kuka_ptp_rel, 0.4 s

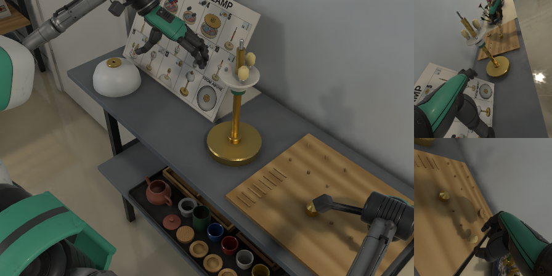R joints 117 87 -108 91 86 -51 -13, 541 -515 60, 5 -21 -98, 97 26 -1, 24, tips 15 20 125, 15 74 126, 6 43 74, -10 40 66, -21 39 60. L joints 85 26 -46 72 82 -89 -28, 608 92 152, -3 2 -100, -39 92 3, 96, tips 15 36 106, 21 -130 107, 4 -130 108, -12 -130 105, -30 -123 86. Torso joints 202. Base. Camera -13 -540 770, 55 45 -71, 64 -77 1

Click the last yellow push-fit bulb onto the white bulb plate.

R: PTP_REL {A1 -0.30, A2 0.06, A3 -0.11, A4 -0.22, A5 0.27, A6 0.53, A7 -0.62}
R: GRIP(20.7)
R: SET_thumb({thumb_x -0.1, thumb_y 4.4, thumb_z 0.5})
R: SET_index({index_x 0.0, index_y -3.8, index_z 0.0})
